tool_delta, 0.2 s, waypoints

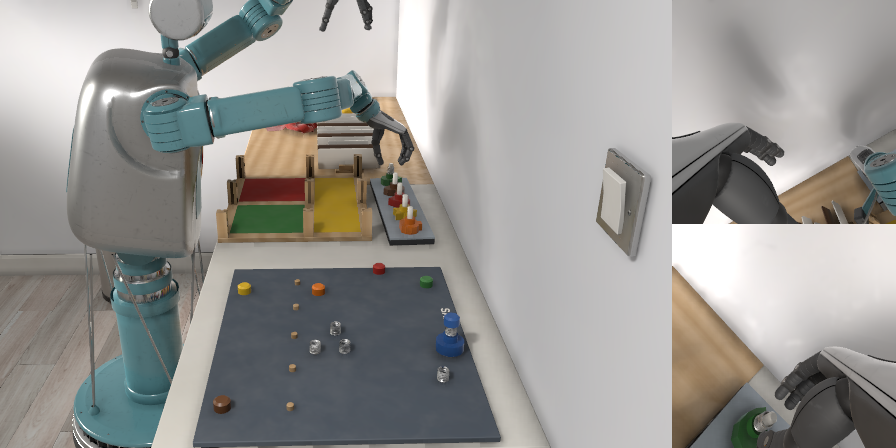R 143 566 1679, 3 100 -2, 99 -3 11, 37, tips 15 21 124, 21 73 125, 4 73 125. L 24 239 1756, 0 100 0, -97 0 -25, 96, tips 15 12 123, 21 -106 124, 4 -106 125. Base. Camera 652, 0 41 91, 100 0 0

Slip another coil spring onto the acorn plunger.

R501499486501500500501t500500500i500500500m500500500 L500500500 B500500500
